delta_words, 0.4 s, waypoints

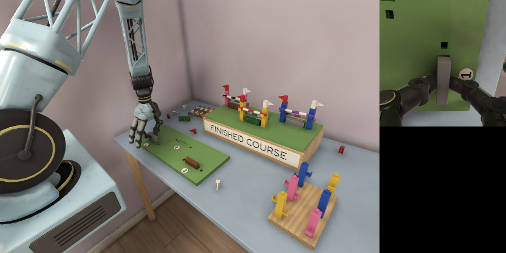R -249 488 814, -4 100 -2, -73 -4 -68, 12, tips 0 -19 175, 30 95 176, 0 16 177, -30 99 175. Base. Camera 544, -6 50 87, 99 12 0

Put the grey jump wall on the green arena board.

R left 3 down 6 away 1 tipnear 2 tipright 2 close 11t500515493i500501500m500477490r500497501
